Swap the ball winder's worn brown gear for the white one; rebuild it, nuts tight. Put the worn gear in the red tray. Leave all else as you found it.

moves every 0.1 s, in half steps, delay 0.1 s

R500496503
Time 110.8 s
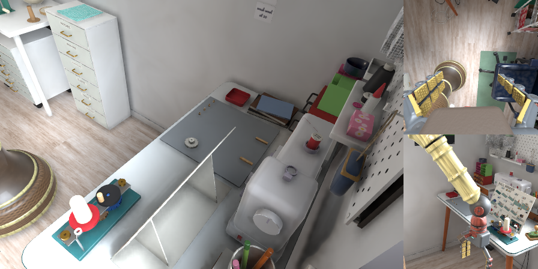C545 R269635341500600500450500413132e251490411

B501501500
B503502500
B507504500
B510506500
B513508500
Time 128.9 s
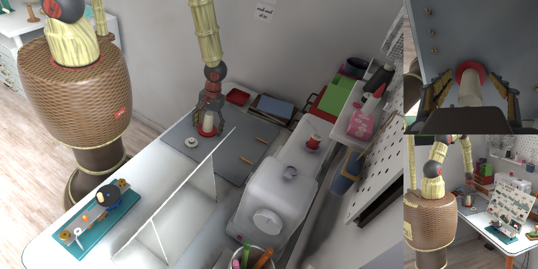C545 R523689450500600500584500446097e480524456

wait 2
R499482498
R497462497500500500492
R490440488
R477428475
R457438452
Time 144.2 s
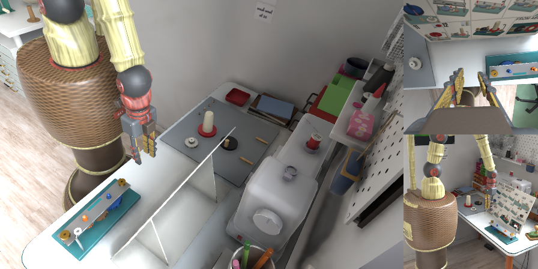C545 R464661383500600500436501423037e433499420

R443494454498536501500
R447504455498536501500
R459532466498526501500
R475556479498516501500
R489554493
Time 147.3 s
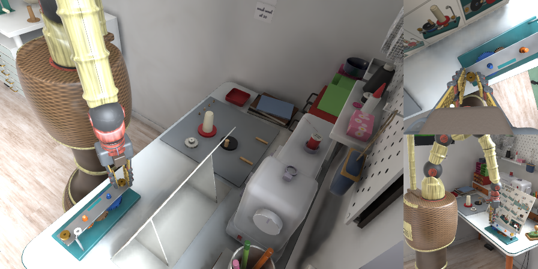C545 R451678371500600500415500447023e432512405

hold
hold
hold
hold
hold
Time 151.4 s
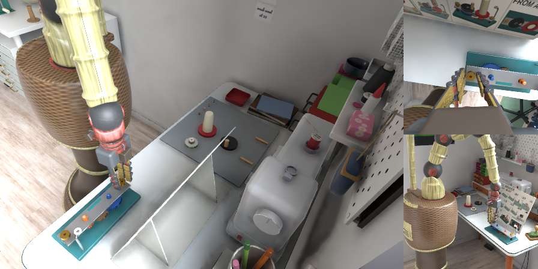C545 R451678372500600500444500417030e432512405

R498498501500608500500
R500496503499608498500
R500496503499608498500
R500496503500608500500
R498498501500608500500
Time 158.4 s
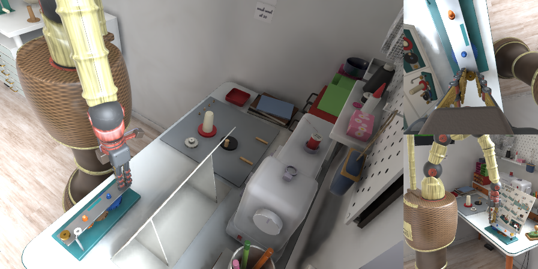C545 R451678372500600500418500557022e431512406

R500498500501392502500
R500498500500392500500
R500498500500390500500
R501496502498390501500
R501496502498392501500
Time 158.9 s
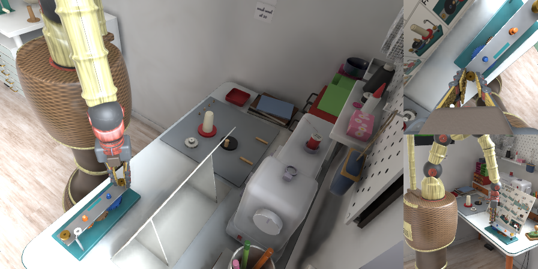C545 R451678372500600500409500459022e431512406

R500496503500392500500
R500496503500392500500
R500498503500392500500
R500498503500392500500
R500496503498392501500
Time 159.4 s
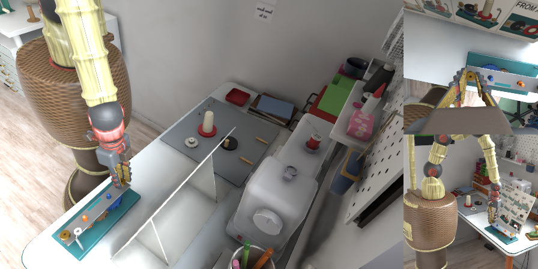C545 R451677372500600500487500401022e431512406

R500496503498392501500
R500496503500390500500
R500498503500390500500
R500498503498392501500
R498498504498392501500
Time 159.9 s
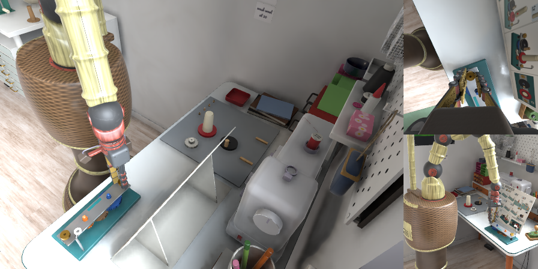C545 R451677372500600500578500437022e431511406

R498498504501392502500
R497498503501392502500
R497498503500398500500
R497498503500436500500
hold
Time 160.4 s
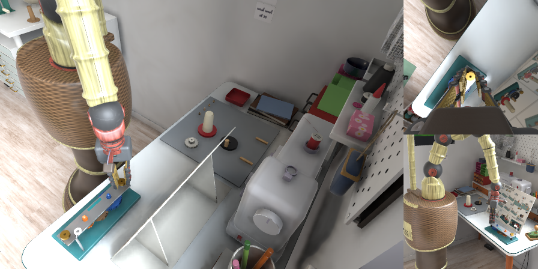C545 R451677372500600500596500527022e431511406

hold
hold
R498496501500500500500
hold
hold
hold
R500496503500500500500
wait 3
R498496501500502500515
R497498503500510500508
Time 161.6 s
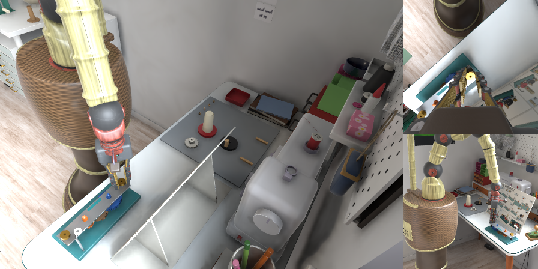C545 R451677372500600500595500532022e431511406

R497498503500546500500
R497498503500586500500
R498496501500604500500
R501496502498608501500
R501496502498608501500
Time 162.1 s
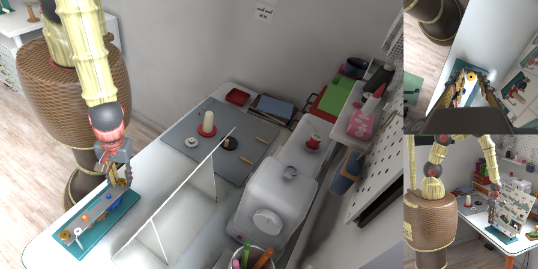C545 R451677372500600500595500469031e432511406

R500496503499608498500
R498496501499610498500
R497498503500610500500
R500498503500608500500
R500496503499608498500
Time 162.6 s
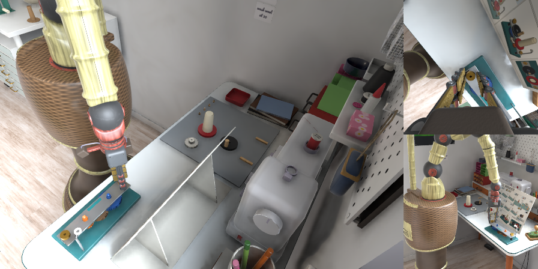C545 R451678372499600500522500402030e432512406

R498496501499608498500
R498496501500608500500
R500496503500608500500
R500496503499608498500
R500498503499608498500
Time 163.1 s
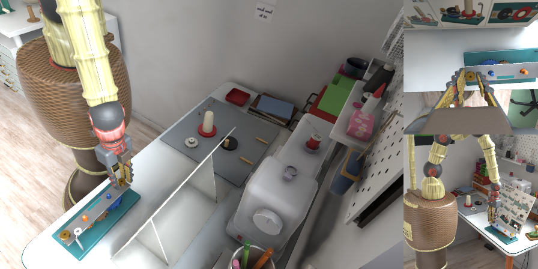C545 R451677372499600500429499430030e431511406

R500498503502608499500
R500498503502608499500
R498496501500608500500
R498496501500608500500
R500496503499608498500
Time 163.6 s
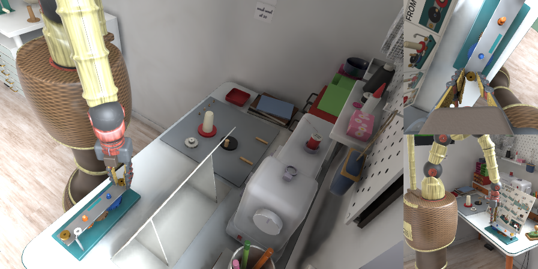C545 R451677372499600500403499524030e431512406

R498496504499610498500
R498496504500610500487
R500498503500608500500
R501498502500592500500
R498496501500518500500
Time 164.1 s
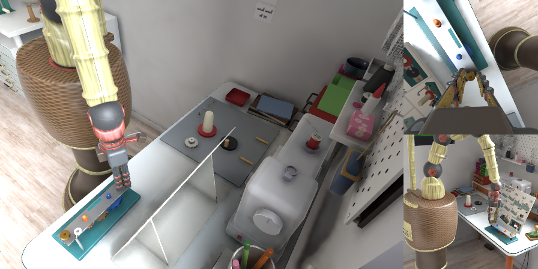C545 R451677372499600500469500595030e431512406

R498496501500436500500
R500496503500398500500
R500496500499392498500
R500496500499392498500
R500496500498392501500
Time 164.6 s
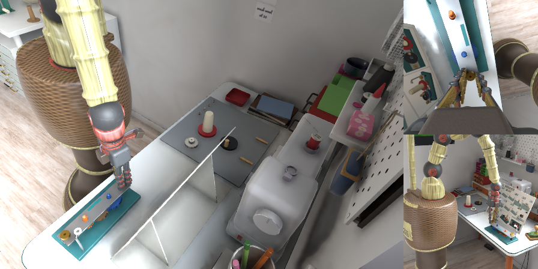C545 R451677372500600500418500557022e431512406

R500496500498390501500
R501496502500390500500
R501496502500392500500
R500496503500392500500
R500496503500392500500
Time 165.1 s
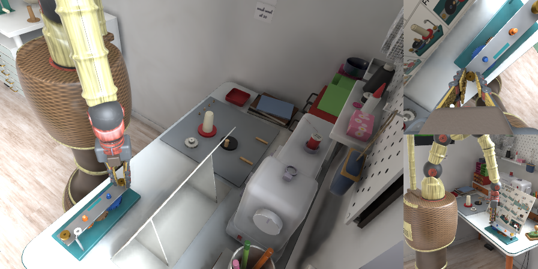C545 R451677372500600500408500460022e431512406

R500496503498392501500
R500496503498392501500
R500496503501392502500
R500496503501392502500
R500496503500390500500
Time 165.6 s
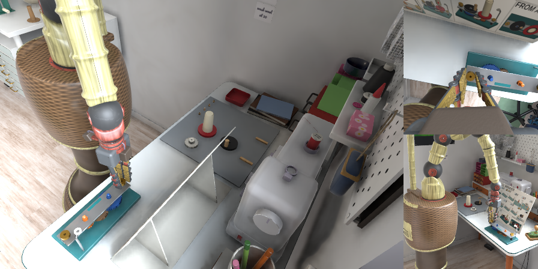C545 R451677371500600500486500401022e431512406

R500496503500390500500
R498496504500392500500
R498496504498392501500
R498496504498392501500
R498496504500392500500
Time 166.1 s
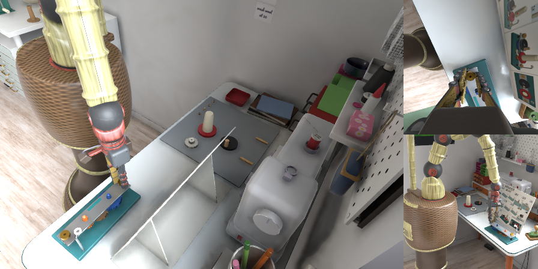C545 R451677372500600500578500437022e431511406

R497496503501392502500
R497496503501392502500
R497496503500398500500
R497496503498436501500
hold
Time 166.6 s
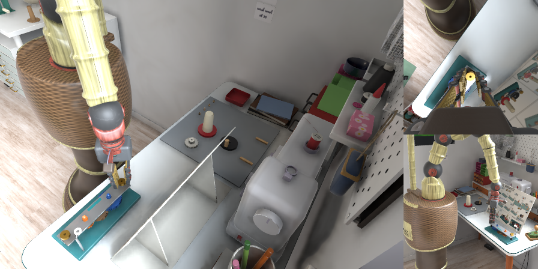C545 R451677372500600500596500527022e431511406

R498496501500498500500
hold
hold
R498496501500500500515
R498496501500508500508
R498496501500546500500
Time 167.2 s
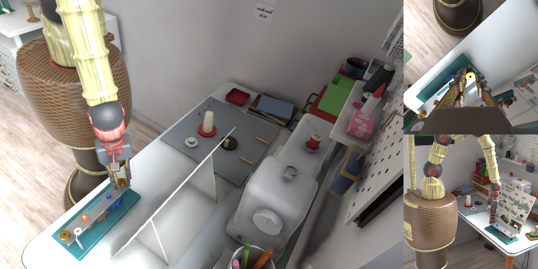C545 R451677372500600500595500531022e431511406

R498496501500586500500
R497496503500606500500
R498498501500610500500
R500498503500608500500
R500496503500608500500
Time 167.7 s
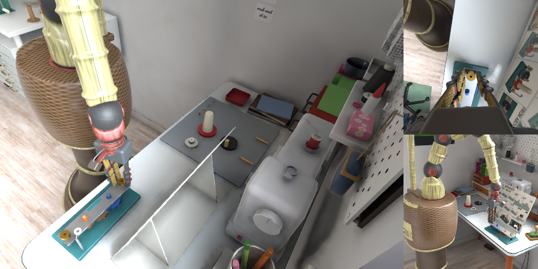C545 R451677372500600500586500450030e431511406

R500496503499608498500
R498496501499608498500
R498498501500608500500
R498496501500608500500
R500496503500608500500
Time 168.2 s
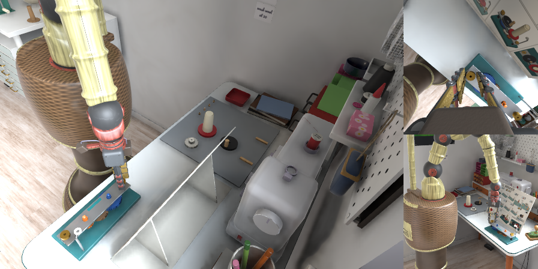C545 R451677372500600500502500400030e431511406

R500496503500610500500
R500498503500610500500
R500498503499608498500
R498496501499608498500
R498496501500608500500
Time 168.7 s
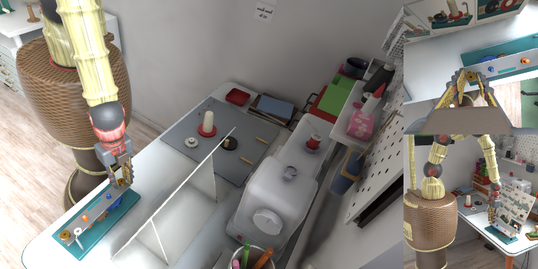C545 R451677372500600499416499446030e431511406

R500496503500608500500
R500498503499608498500
R500496503499608498500
R498496504502608499500
R500496503502608499500
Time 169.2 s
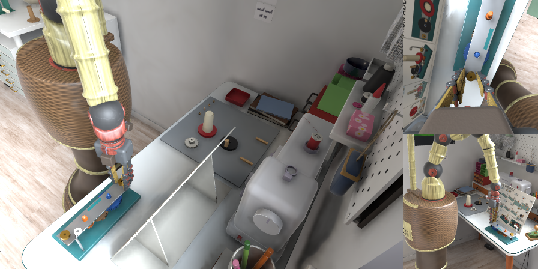C545 R451677372500600500410500544030e431511406

R498498501499608498487
R498498501499608498500
R498496504500594500500
R500496503500518500500
R500496503500436500500
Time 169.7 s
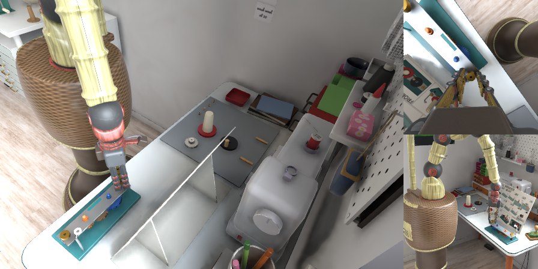C545 R451677372500600500478500597027e431512406

R498498501498398501500
R500496500498392501500
R500496500500390500500
R500496500500390500500
R501496502500392500500
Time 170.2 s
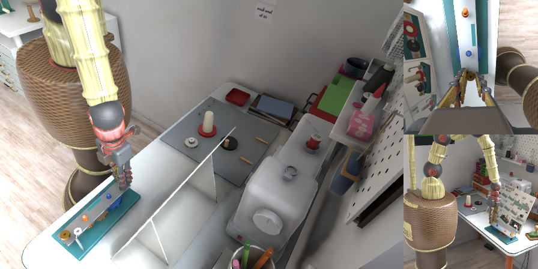C545 R451677372500600500408500539022e431511406

R501496502500392500500
R500496503500392500500
R500496503500392500500
R500496503498392501500
R500496503498392501500
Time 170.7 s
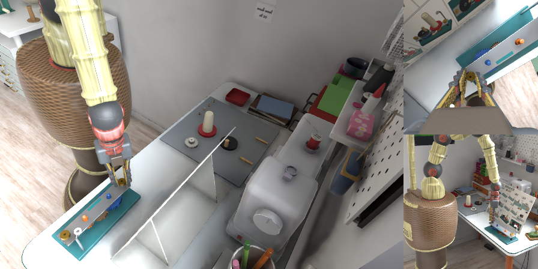C545 R451677372500600500418500442022e431511406

R500496503501392502500
R500496503501390502500
R500496503500390500500
R500496503500392500500
R498496504498392501500
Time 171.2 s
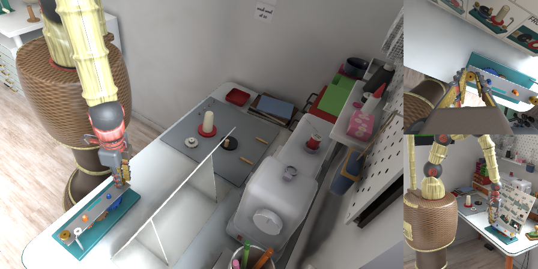C545 R451677371500600500507500400022e431511406

R498496504498392501500
R498496504500392500500
R497496503500392500500
R497496503501392502500
R497496503500390503500
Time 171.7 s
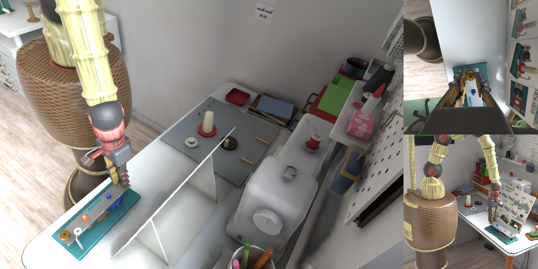C545 R451677372500600500589500454022e431511406

R497496503498390501500
R497496503500400500500
R498498501500438500500
R498498501498478501500
hold
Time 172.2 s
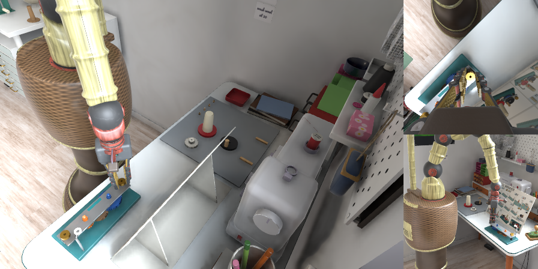C545 R451677372500600500595500531022e431511406

R498498501500500500500
hold
hold
R498498501500500500515
R498498501500508500508
R498498501500546500500
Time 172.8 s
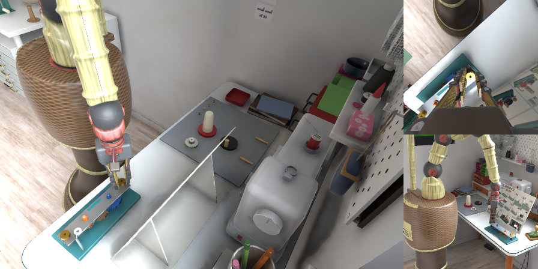C545 R451677372500600500595500531022e431511406

R498498501500586500500
R498496501500604500500
R498496501500608500500
R500496503499610498500
R500496503499608498500
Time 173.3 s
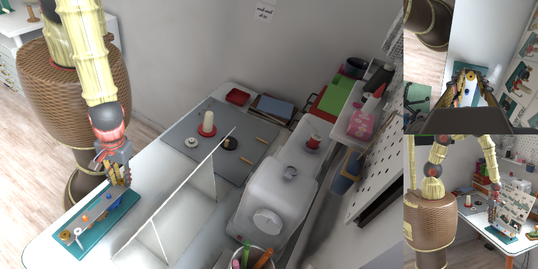C545 R451677372500600500586500450030e431511406

R500496503500608500500
R498496501500608500500
R498498501500608500500
R500498503500608500500
R500496503500608500500
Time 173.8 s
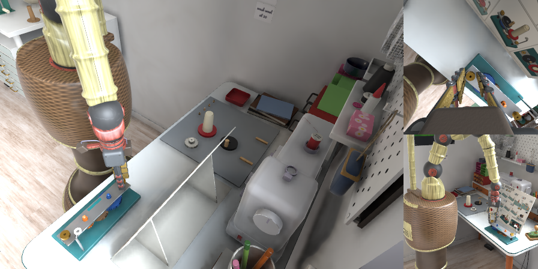C545 R451677372500600500502500400030e431511406

R500496503500608500500
R498496501499608498500
R498498501499610498500
R498496504500610500500
R500496503500608500500
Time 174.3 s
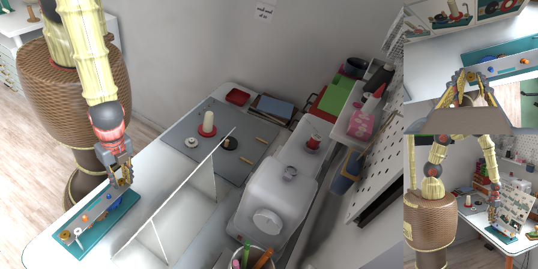C545 R451677372500600500416500446030e431511406

R500496503499608498500
R500498503499608498500
R498496501502608499500
R498496501502608499500
R500496503500608500500
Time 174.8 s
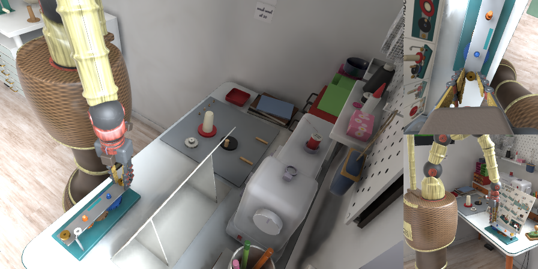C545 R451677371500600500410500544030e431511406

R498498504499608498487
R500498503499608498500
R500496503500594500500
R500496503500518500500
R498496501500436500500
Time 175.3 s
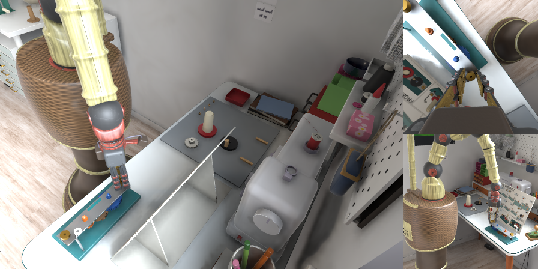C545 R451677372500600500478500597025e431511406

R500496500498398501500
R500496500498390501500
R500496500500390500500
R500496500500390500500
R500496500500390500500
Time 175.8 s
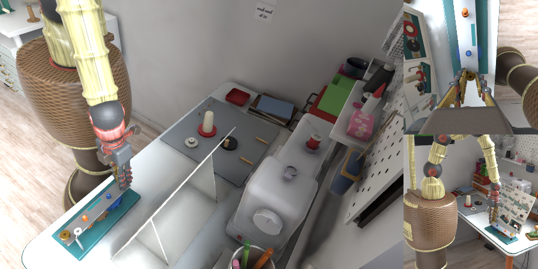C545 R451677372500600500408500540022e431511406

R500496500500392500500
R501496502500392500500
R501496502498392501500
R500496503500392500500
R500496503500390500500
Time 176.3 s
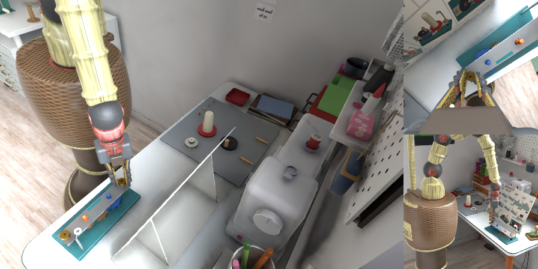C545 R451677372500600500418500442022e431511406

R500496503498390501500
R500496503498392501500
R500496503500392500500
R500496503501392502500
R500496503498392501500
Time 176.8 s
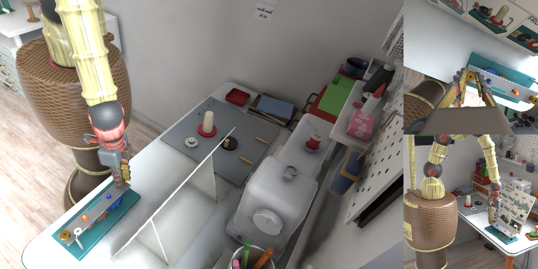C545 R451677371500600500507500400022e431511406

R498496504500392500500
R498496504500392500500
R498496504500392500500
R498496504500390503500
R497496503498390501500
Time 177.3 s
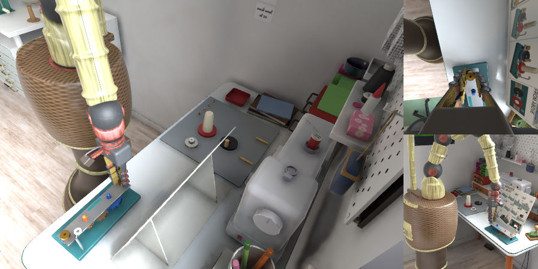C545 R451677372500600500589500454022e431511406

R497498503500392500500
R498498501501400502500
R498496501501438502500
R498498501500478500500
hold
